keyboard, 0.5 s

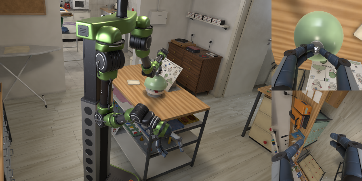R 235 708 765, 52 78 -35, -73 62 30, 72, tips 0 -45 145, 12 44 147, -12 44 147. L 287 848 2023, 4 100 -7, -52 8 85, 12, tips 0 15 144, 12 -14 145, -12 -14 146. Base. Camera 1093, 4 47 88, 100 -9 0

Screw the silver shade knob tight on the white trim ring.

L> d1 e29 x12 middle 0 -1 1
